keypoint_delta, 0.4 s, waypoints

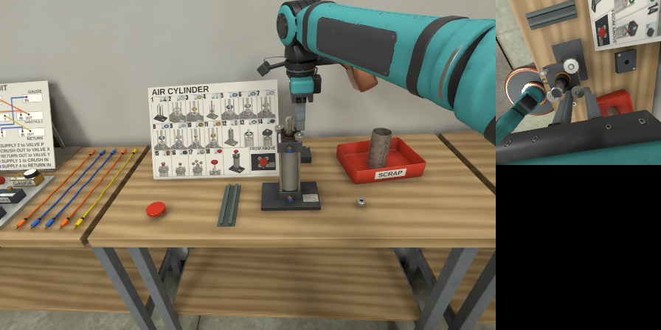R 102 314 641, 0 100 0, 7 0 100, 22. Base. Camera 539, -5 56 83, 100 9 0

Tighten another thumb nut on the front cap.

R498500503530500491471501508 B500500500
